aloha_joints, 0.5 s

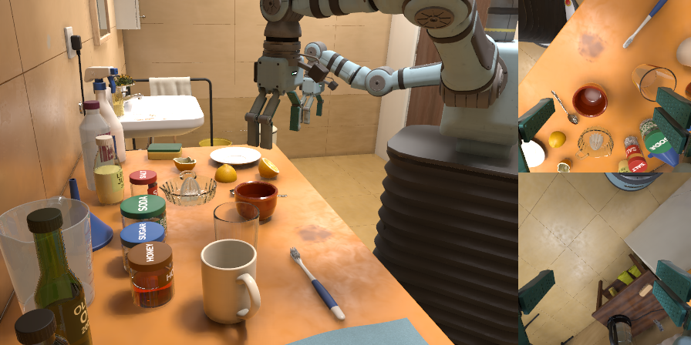R joints 69 0 46 0 -115 0, 552 -212 62, 0 0 -100, 0 100 0, 120. L joints -4 122 98 121 -82 7, 319 456 198, 0 0 -100, 0 100 0, 120. Torso joints 328. Camera -33 1104 419, 48 -80 -37, -85 -52 2
[-0.072, 2.131, 1.712, 2.116, -1.424, 0.121, 1.00, 1.207, -0.001, 0.798, -0.001, -2.006, 0.000, 1.00, 0.328]

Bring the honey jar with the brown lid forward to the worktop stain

[-0.061, 2.221, 1.633, 2.217, -1.472, 0.049, 1.00, 1.222, 0.001, 0.791, 0.000, -2.013, -0.001, 1.00, 0.291]
